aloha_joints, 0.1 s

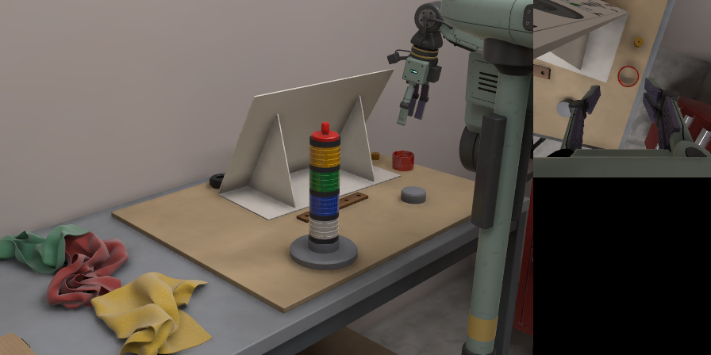R joints 77 97 -73 100 -79 95 -3, 705 -204 158, 16 9 -98, 47 -88 0, 70. Torso joints 583. Base. Camera -564 902 613, 82 -45 -35, -49 -87 -2
[1.347, 1.699, -1.272, 1.737, -1.377, 1.655, -0.053, 0.58, 0.583, 0.000, 0.000, 0.000]

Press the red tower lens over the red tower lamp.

[1.344, 1.636, -1.339, 1.733, -1.450, 1.587, -0.080, 0.58, 0.583, 0.000, 0.000, 0.000]
